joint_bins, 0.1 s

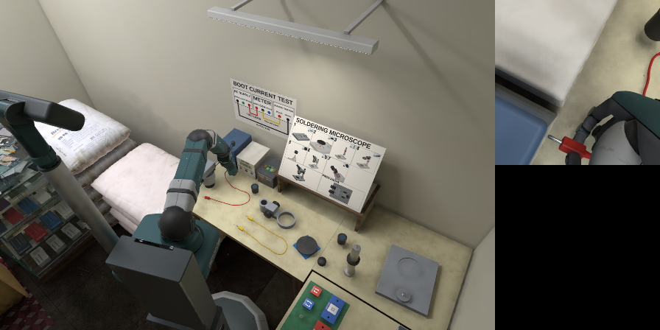R joints -8 75 70 25 133, 698 103 849, 48 51 -72, -35 -64 -69, 1, tips 18 33 107, 20 54 108, 7 45 63. Torso joints 809. Base. Camera -416 -466 2156, 64 26 -72, 28 -96 -9

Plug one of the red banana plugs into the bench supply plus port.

128 128 127 129 128 1 128 128 128 128 128 128 128 128 128 128 128 128 128
